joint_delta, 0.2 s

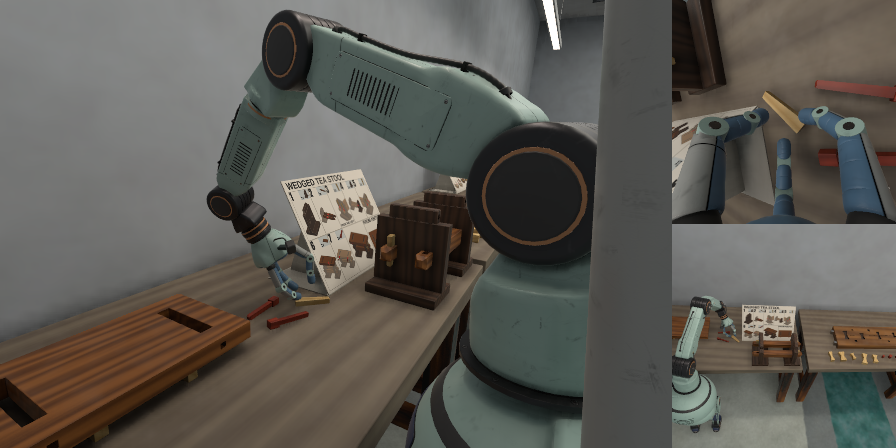R joints 14 54 80 -32 62 -38, 449 -246 46, -41 -41 -82, 58 58 -58, 40, tips 0 -28 146, 24 14 147, -24 14 147. Torso joints 286. Base. Camera -35 396 399, 51 -83 -25, -85 -53 4

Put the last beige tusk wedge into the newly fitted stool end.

R503517499494485508499t500501500i500501500m500500500 B500500500
